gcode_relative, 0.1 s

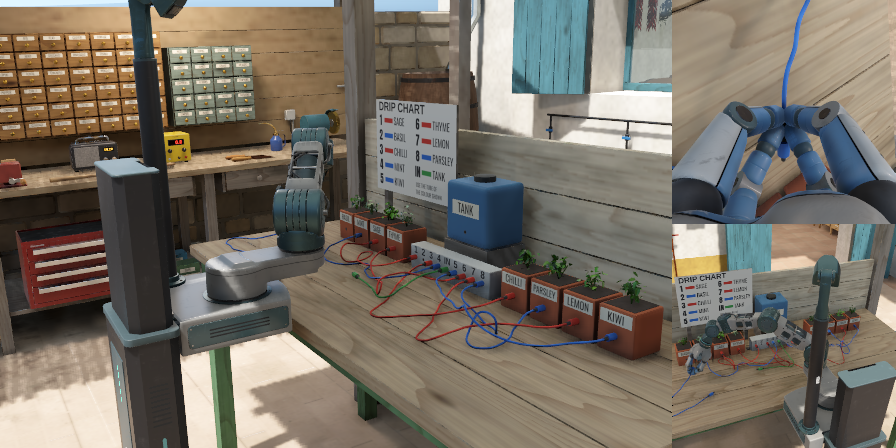R 498 550 919, 3 46 -89, 92 34 20, 5, tips 0 -11 159, 12 0 159, 0 13 159, -12 0 159. Base. Camera -435 -1427 1466, 45 86 -24, 88 -48 -3

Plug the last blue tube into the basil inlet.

G91 G1 X13.4 Y0.6 Z-6.0 A1.3 B-3.0 C4.8 S0.0
